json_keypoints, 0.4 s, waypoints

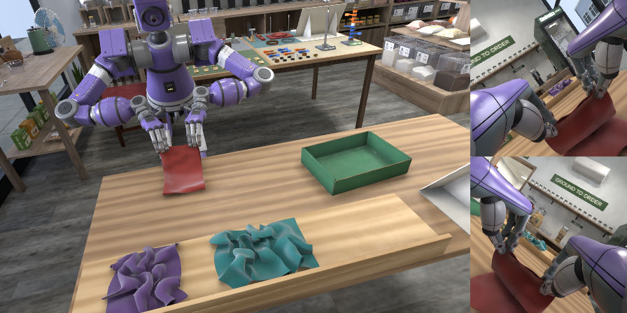R 501 -46 97, 54 16 -83, 79 24 56, 0, tips 14 36 126, 20 50 125, 3 50 127, -13 48 122. L 505 56 97, 54 -16 -83, -79 24 -56, 0, tips 15 -37 125, 21 -50 126, 4 -51 126, -13 -47 122. Base. Camera 1442 53 658, -81 14 -57, 22 97 -7
{"right": {"points": [436.4, -65.7, 196.1, 492.9, -48.4, 91.2, 508.8, -43.6, 102.4], "thumb": [14.1, 36.4, 125.9], "index": [20.1, 49.5, 125.3], "middle": [3.1, 50.0, 127.0], "ring": [-12.8, 47.5, 122.1]}, "left": {"points": [440.3, 75.3, 196.5, 496.9, 58.2, 91.6, 512.7, 53.3, 102.8], "thumb": [14.9, -37.4, 125.3], "index": [21.4, -50.4, 125.7], "middle": [3.9, -51.0, 125.8], "ring": [-12.7, -47.5, 121.7]}, "base": [0.0, 0.0, 0.000]}

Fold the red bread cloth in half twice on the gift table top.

{"right": {"points": [457.5, -66.9, 216.8, 515.0, -49.0, 112.5, 530.9, -44.2, 124.1], "thumb": [16.8, 60.4, 117.3], "index": [19.5, 37.9, 121.5], "middle": [4.3, 42.6, 123.0]}, "left": {"points": [460.1, 76.3, 216.9, 518.3, 58.5, 113.0, 533.9, 53.7, 124.5], "thumb": [17.0, -59.2, 116.6], "index": [19.8, -38.2, 120.8], "middle": [4.5, -43.9, 122.4], "ring": [-12.6, -47.8, 122.0]}, "base": [-0.1, 0.0, 0.000]}
